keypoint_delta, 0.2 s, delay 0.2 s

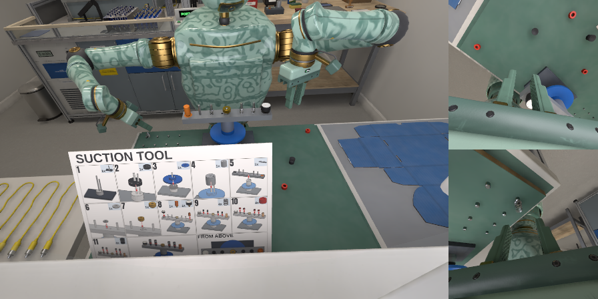R -334 509 674, 34 84 42, -77 0 63, 40. L 193 362 569, -1 100 0, -86 0 -52, 25. Base. Camera 577, -3 70 72, 100 5 0

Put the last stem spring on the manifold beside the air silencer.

R501506500498499502497499501 L500499501500501498500501498 B500500500
